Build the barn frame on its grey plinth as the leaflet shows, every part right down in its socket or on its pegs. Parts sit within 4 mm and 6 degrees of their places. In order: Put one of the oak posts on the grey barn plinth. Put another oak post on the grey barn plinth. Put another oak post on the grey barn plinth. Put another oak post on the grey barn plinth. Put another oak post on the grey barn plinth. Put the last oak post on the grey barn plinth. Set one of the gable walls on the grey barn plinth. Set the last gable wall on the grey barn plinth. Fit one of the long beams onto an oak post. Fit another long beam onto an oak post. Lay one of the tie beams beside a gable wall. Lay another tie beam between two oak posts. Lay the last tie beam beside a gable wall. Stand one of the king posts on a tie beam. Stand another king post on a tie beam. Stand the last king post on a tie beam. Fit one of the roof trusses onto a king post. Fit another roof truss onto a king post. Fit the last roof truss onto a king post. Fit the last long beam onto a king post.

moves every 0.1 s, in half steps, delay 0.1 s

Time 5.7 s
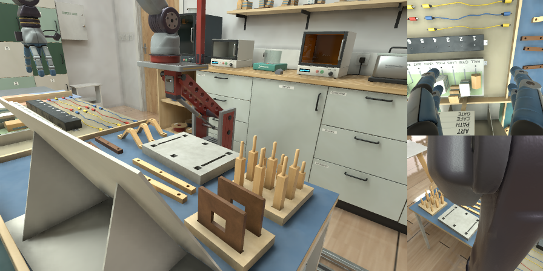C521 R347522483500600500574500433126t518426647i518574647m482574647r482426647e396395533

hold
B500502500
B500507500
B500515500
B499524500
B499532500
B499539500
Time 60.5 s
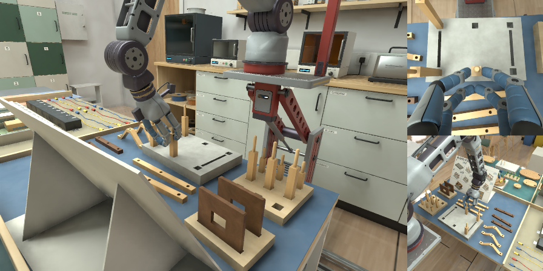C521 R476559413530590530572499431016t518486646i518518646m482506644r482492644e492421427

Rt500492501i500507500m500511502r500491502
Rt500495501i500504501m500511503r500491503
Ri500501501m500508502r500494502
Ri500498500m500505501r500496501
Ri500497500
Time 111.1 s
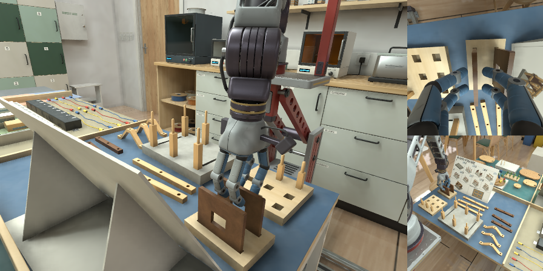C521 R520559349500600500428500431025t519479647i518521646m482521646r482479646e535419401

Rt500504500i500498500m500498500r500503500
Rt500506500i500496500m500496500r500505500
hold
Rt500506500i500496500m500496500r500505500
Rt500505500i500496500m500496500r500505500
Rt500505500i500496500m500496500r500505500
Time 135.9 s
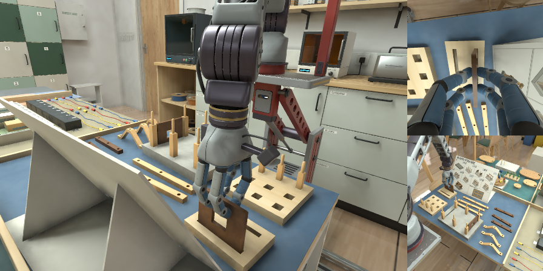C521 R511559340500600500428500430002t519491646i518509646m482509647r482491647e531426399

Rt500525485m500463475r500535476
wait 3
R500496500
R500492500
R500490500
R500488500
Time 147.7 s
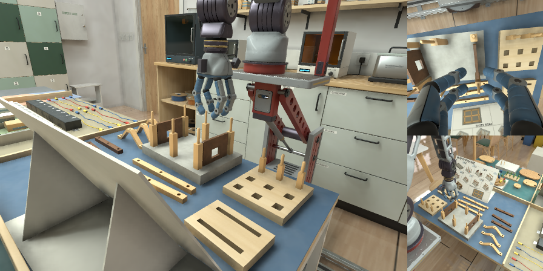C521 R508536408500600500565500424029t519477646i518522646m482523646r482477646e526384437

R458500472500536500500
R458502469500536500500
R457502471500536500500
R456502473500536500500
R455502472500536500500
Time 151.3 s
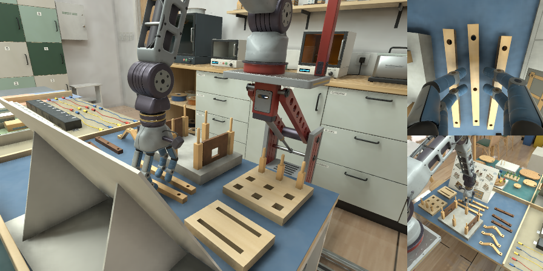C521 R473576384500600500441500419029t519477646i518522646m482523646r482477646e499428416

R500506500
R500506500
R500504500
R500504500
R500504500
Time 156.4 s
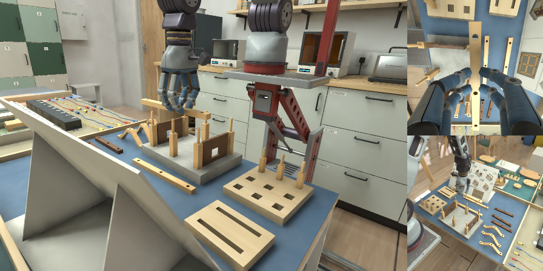C521 R488532405500600500437500422011t519487646i518515645m482514646r482487646e516387439

R559498581502506499500
R559500581502506499500
R559502581500506500500
R556504578500504500500
R548514571502504499500
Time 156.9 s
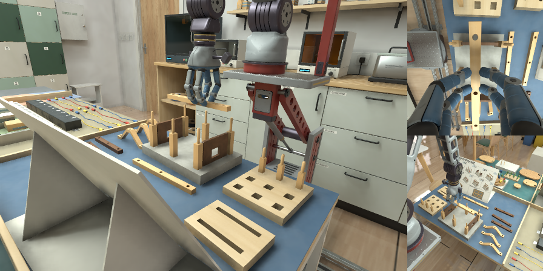C521 R503532426500600499433499425011t519487646i518515645m482514646r482487646e521380447

R535522554
R517518528502502499500
hold
R500500500
Ri500465479r500535480
hold
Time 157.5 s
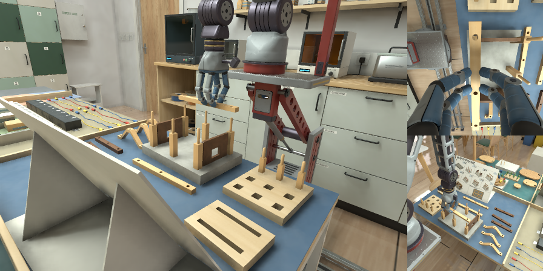C521 R509535435501600500432500427011t519487646i518515645m482514646r482487646e520380448

R499500498
Re495500494
Re493498491
Re490498487
R498504497e490500487
Re493500491
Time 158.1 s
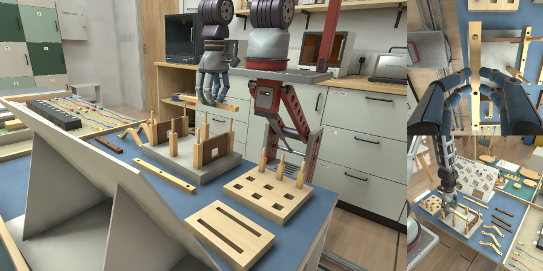C521 R509535435501600500432501427011t519487646i518515645m482514646r482487646e519379447

R499502498e495500494
Re498496497
R500498500e499496498
hold
R501498502e500498500
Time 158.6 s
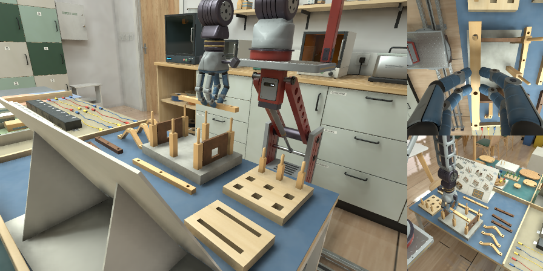C521 R509536435501600500432501427011t519487646i518515645m482514646r482487646e518379445

Re504500502
Re501496502
Re500498500
hold
hold
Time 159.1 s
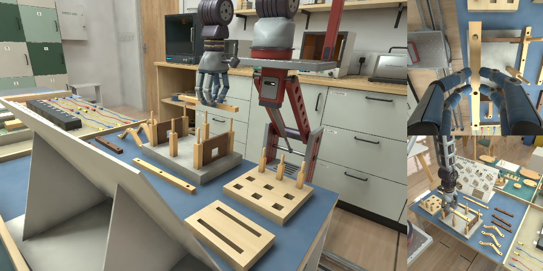C521 R509535435501600500432501427011t519487646i518515645m482514646r482487646e518379445

hold
hold
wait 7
R500502500
R501506502
R501510502
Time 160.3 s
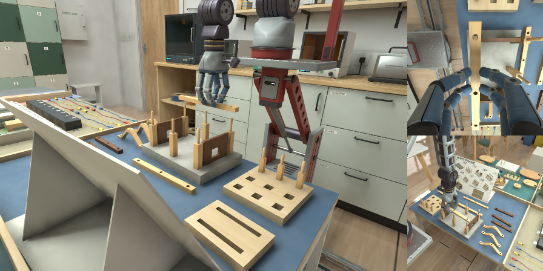C521 R509536435501600500432501427011t519487646i518515645m482514646r482487646e518379445

R501512504
R501514504
R504512505
R502510503
R502506503
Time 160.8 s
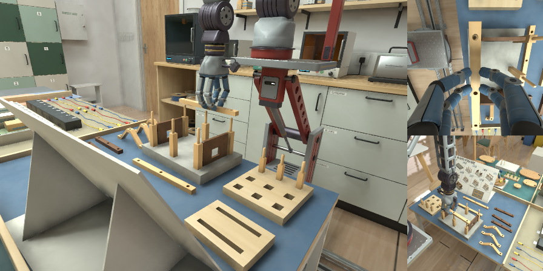C521 R510539436500600500432501427011t519487646i518515645m482514646r482487646e516382444

R501504502
hold
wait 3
R500502500
R502504499
R502506499
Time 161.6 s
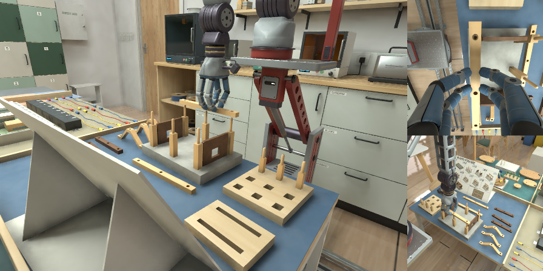C521 R510540436500600500432501427011t519487646i518515645m482514646r482487646e516383443

hold
R500504500i500464478
R500504500
R500506500
R500504500
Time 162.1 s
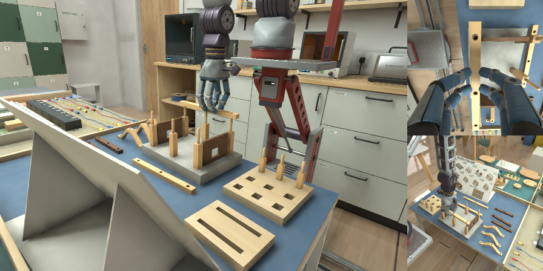C521 R510541436500600500432501427011t519487646i518514645m482514646r482487646e515384442

R499504498
R499504498
R499506498
R500506500
R500506500
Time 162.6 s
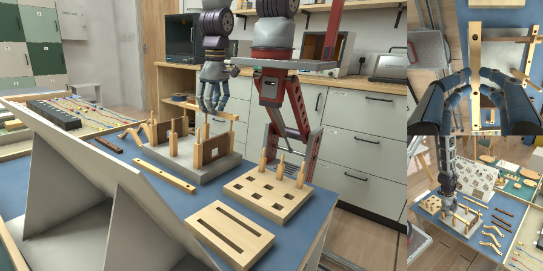C521 R510542436500600500432500427011t519487646i518514645m482514646r482487646e514385441

R500504500
R500504500
R500504500
R498504501
R501504502
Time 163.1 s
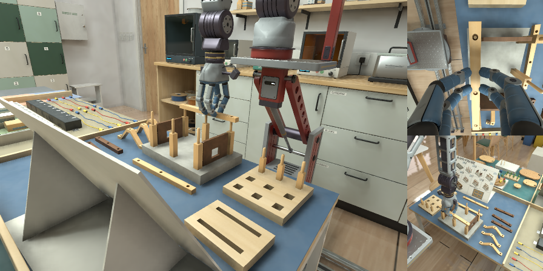C521 R510544436501600500432501427011t519487646i518514645m482514646r482487646e514386441

R501504502
R502504499
R499504498
R500504500
R500504500
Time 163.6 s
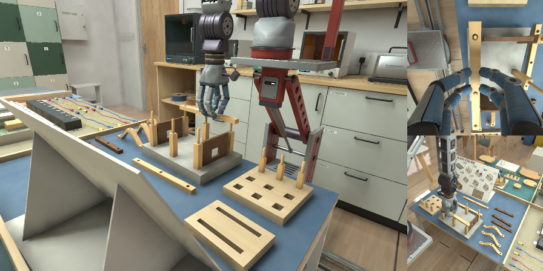C521 R510545436501600500432500427011t519487646i518514645m482514646r482487646e513387440

R500504500
R500506500
R498506501
R500504500
R500504500
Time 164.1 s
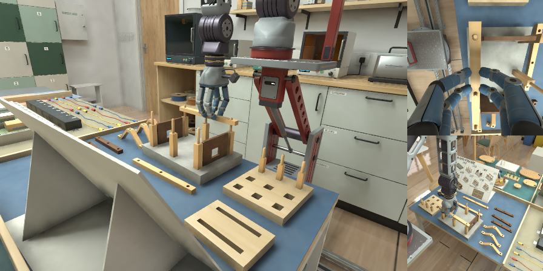C521 R510546436501600500432500427011t519487646i518514645m482514646r482487646e512389439

R502504499
R500504500
R500504500
R498504501
R500504500
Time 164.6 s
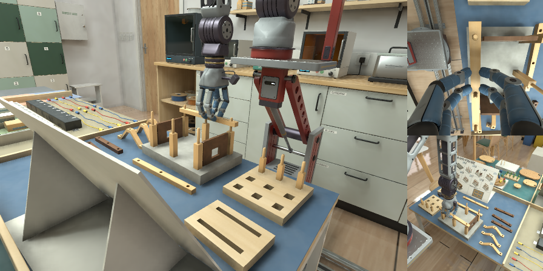C521 R510547436501600500432500427011t519487646i518514645m482514646r482487646e512390439

R501504502
R500506500r500534481
R500506500
R500506500
R500504500
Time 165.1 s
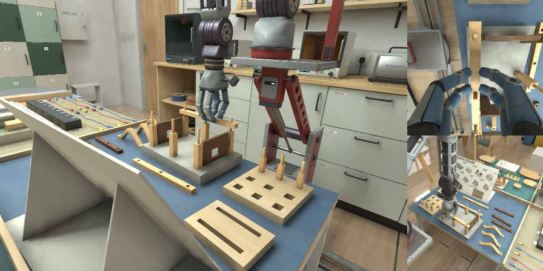C521 R510549436501600500432501427011t519487646i518514645m482514646r482486646e511391438

R500504500
R500504500
R499506498
hold
R500504500
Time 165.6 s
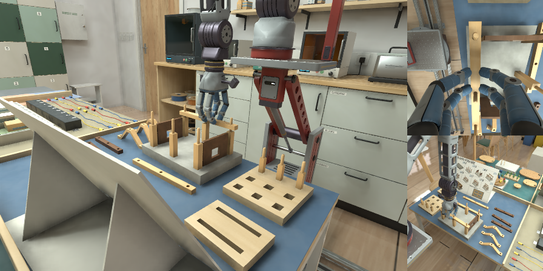C521 R510550436501600500432501427011t519487646i518514645m482514646r482486646e510393437

R501504502
R500506500
R500504500
R500504500
R501504502
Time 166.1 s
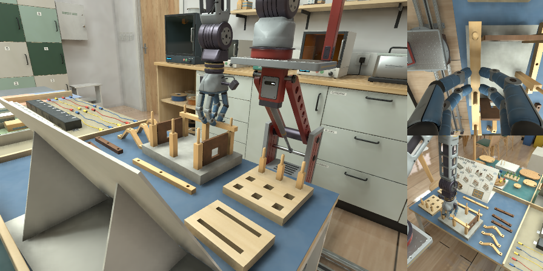C521 R510551436501600500432500427011t519487646i518514645m482514646r482486646e510394437

R500504500
R500504500
R500506500
R500506500
R500500500
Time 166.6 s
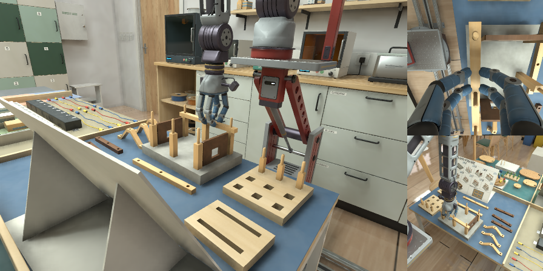C521 R510552436500600500432500427011t519487646i518514645m482514646r482486646e509395436

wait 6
R500502500
Ri500464477m500465479
R500504500
hold
hold
hold
hold
R500500500
hold
hold
hold
R500500500
hold
hold
hold
Rt500522488i500467480m500468482r500531483
Rt500510496i500484493m500484494r500515494
Rt500499500i500499500m500499500r500501500
Ri500501500m500501500r500499500
hold
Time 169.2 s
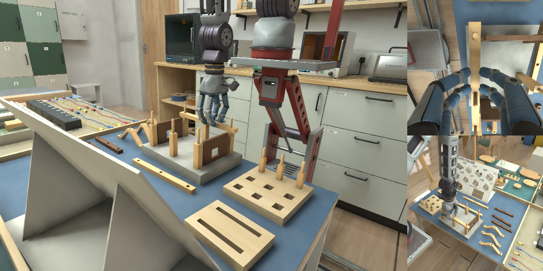C521 R510552436500600500432500427014t519485646i518515646m482515646r482485646e510394436

Rt500500499i500500499m500500499
Rt500499500i500501500m500501500r500499500
Rt500494500i500505500m500506500r500494500
Rt500489500i500511500m500511500r500489500
Rt500487501i500514501m500513500r500487500
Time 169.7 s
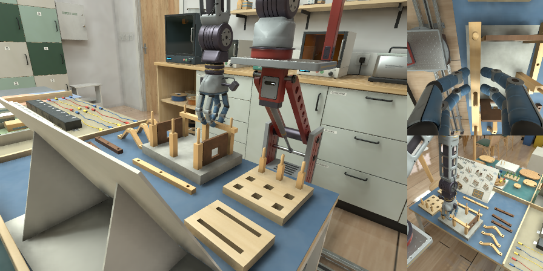C521 R510552436501600500432501427021t519482646i518519646m482519646r482481646e509394436

Rt500488500i500514500m500513500r500487500
Rt500489500i500512500m500512500r500488500
Rt500489500i500512500m500511500r500489500
Rt500489500i500511500m500511500r500489500
hold
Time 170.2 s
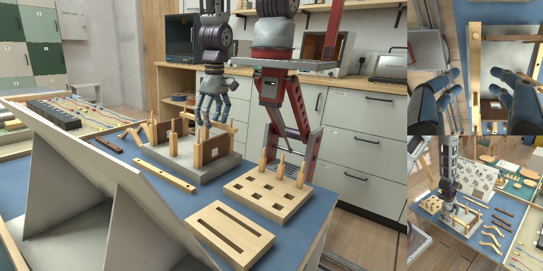C521 R510552436501600500432500427059t519463646i518538646m482536646r482464647e509394436

Ri500503500
hold
hold
R500478500
R499454498
R496430495
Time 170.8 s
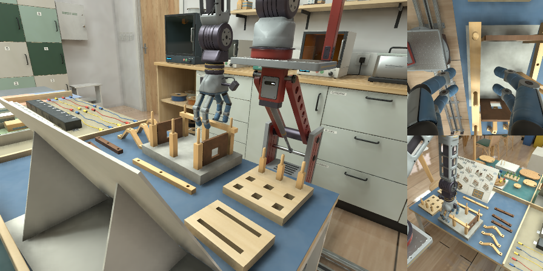C521 R510550436501600500432501427069t519457646i518543646m482542646r482458647e510393437

R490426487
R477440470
R462464451500498500500
R448484434
R441492425500498500500
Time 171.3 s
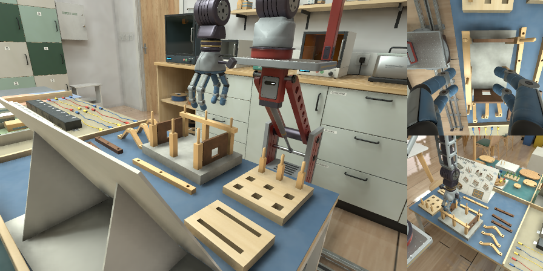C521 R505535430500600500432500426069t519457646i518543646m482542646r482458647e518380445

R437500420500498500500
R440504420500496500500
R440504420
R440500420
R440500420498498501500
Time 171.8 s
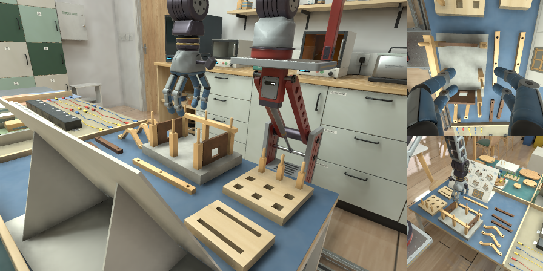C521 R490535410501600501434501425069t519457646i518543646m482542646r482458647e515386440

R440502420498496501500
R444510429
R453522440500498500500
R473550463
R489576483
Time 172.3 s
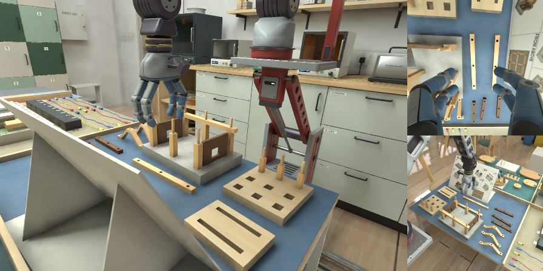C521 R475537391501600501436501423069t519457646i518543646m482542646r482458647e511397433

R500592497498500501500
R503598500
R505600503
R505596506
R502576506
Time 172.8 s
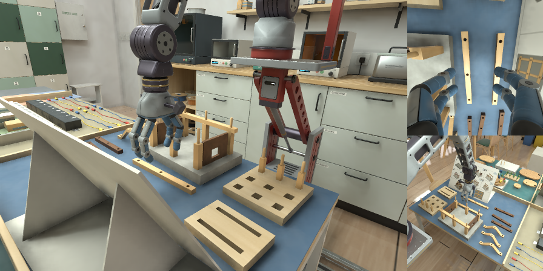C521 R474559389500600500436501423069t519457646i518543646m482542646r482458647e505415425

R501550504
R501524502
hold
R500502500
hold
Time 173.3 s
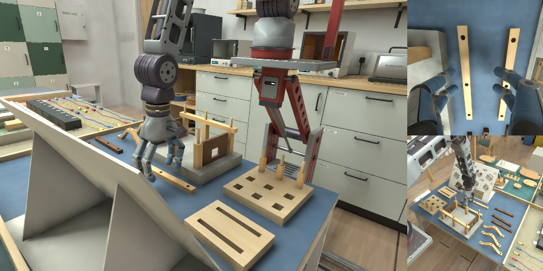C521 R475571390500600500436500423069t519457646i518543646m482542646r482458647e503424423

hold
R502502499
R502508499
R502510499
R500510497
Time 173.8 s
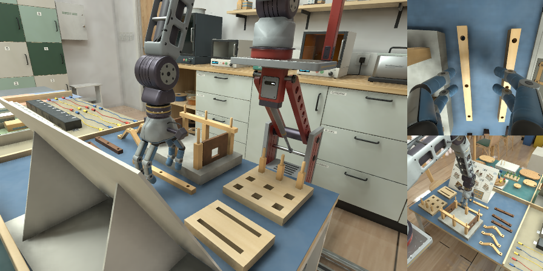C521 R475572390500600500436500423069t519457646i518543646m482542646r482458647e503425423

R500510497
R500514500
R501514502
R500512500
R500510500
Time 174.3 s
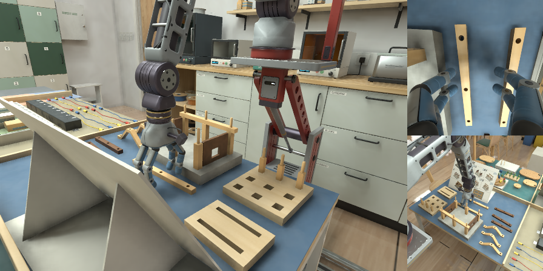C521 R475576390500600500436500423069t519457646i518543646m482542646r482458647e502428422

R500510500
hold
R500504500
R500504500
R500506500
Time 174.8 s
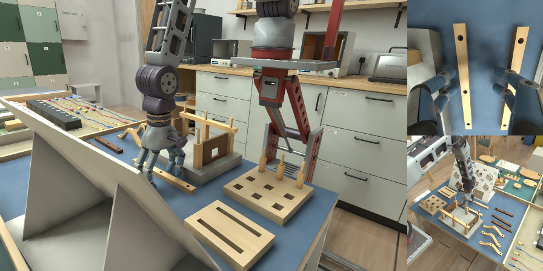C521 R475577390500600500436500423069t519457646i518543646m482542646r482458647e502430422

R500504500
R500504500
R500504500
hold
hold
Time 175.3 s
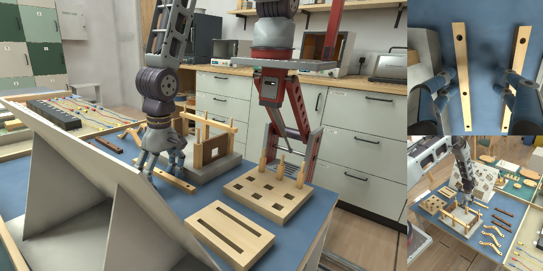C521 R475578390500600500436500423069t519457646i518543646m482542646r482458647e502431422

R500500500t500501500i500499500m500499500
Rt500504500i500496500m500496500r500504500
Rt500505500i500495500m500495500r500505500
Rt500505500i500495500m500495500r500505500
Rt500505500i500495500m500495500r500505500
Rt500505500i500495500m500495500r500505500
Rt500505500i500495500m500495500r500505500
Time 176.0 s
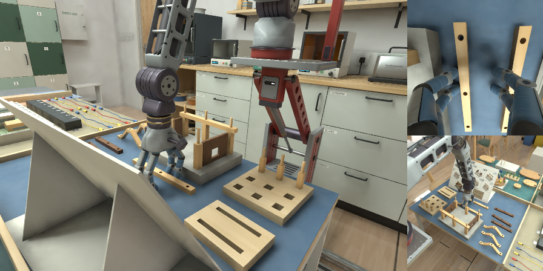C521 R475579390500600500436500423057t519464646i518537646m482537646r482463647e502431422

Rt500505500i500495500m500495500r500505500
Rt500505500i500495500m500495500r500505500
Rt500504500i500496500m500495500r500505500
Rt500504500i500495500m500495500r500505500
Rt500504500i500496500m500495500r500505500
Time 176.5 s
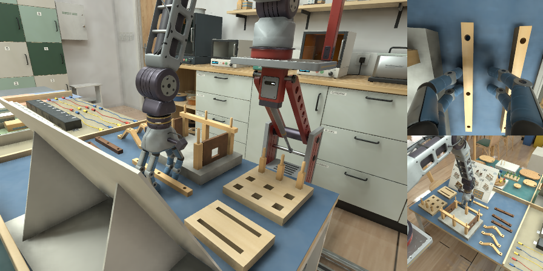C521 R475578390500600500436500423043t519471646i518530646m482530646r482470647e502431422

Rt500504500i500496500m500495500r500505500
Rt500504500i500496500m500495500r500505500
Rt500504500i500496500m500495500r500505500
Rt500504500i500496500m500496500r500505500
Rt500504500i500496500m500496500r500505500
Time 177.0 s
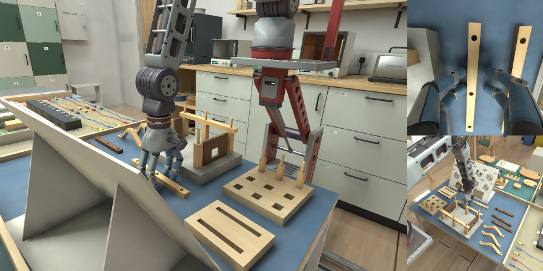C521 R475578390500600500436500423031t519477646i518524646m482523646r482476647e502431422

Rt500504500i500496500m500496500r500505500
Rt500504500i500496500m500496500r500505500
Rt500504500i500496500m500496500r500506500
Rt500504500i500496500m500496500r500506499
Rt500504500i500496500m500496500r500506499
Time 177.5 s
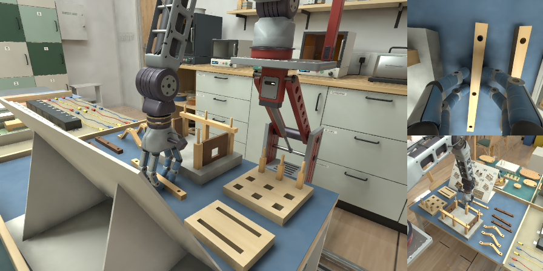C521 R475578390500600500436500423020t519483646i518519646m482517646r482483647e502431422

Rt500504500i500501500m500496500r500500499
Rt500504500m500501500r500499500
Rt500504498i500492497m500492497r500508497
Rt500513494i500477491m500478490r500524490
Rt500522488i500464482m500465480r500535481
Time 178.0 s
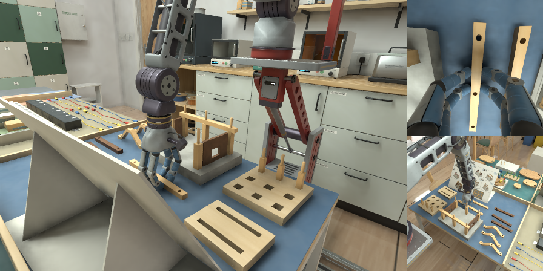C521 R475578390500600500436500423015t519487646i518518646m482515646r482485646e502431422

Rt500524486i500464480m500463478r500536478
hold
Ri500466481m500465479
Rt500523487
Rr500535479
R500498500
R500496500
